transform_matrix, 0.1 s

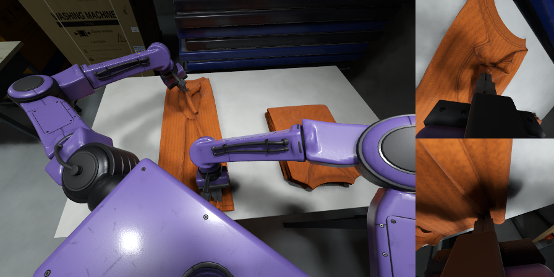R 199 61 23, -23 -39 -89, 62 -77 17, 3. L 508 448 70, 37 -9 -92, 82 -44 37, 3. Base. Head 34 60. Camera 105 38 584, 41 28 -87, 56 -83 0
right matrix: 0.752 0.620 -0.226 0.199 0.515 -0.766 -0.386 0.061 -0.412 0.173 -0.894 0.023; gripper: 0.003
left matrix: 0.444 0.816 0.369 0.508 0.891 -0.445 -0.090 0.448 0.091 0.369 -0.925 0.070; gripper: 0.003
base: 0.000 0.000 0.000
head: 0.598 1.049

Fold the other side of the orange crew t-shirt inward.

right matrix: 0.751 0.620 -0.228 0.199 0.515 -0.766 -0.385 0.060 -0.413 0.171 -0.894 0.022; gripper: 0.000
left matrix: 0.526 0.746 0.408 0.543 0.816 -0.578 0.006 0.410 0.240 0.330 -0.913 0.122; gripper: 0.000
